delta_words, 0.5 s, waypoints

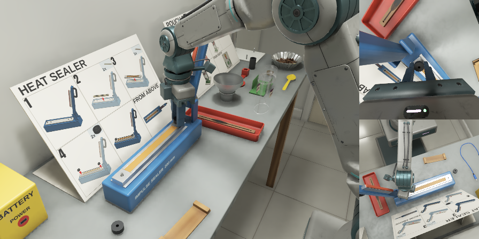R -4 451 679, 0 100 0, 40 0 -92, 25. Camera 544, 0 55 83, 100 0 0

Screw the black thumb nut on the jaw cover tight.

R up 1 ccw 16 open 13
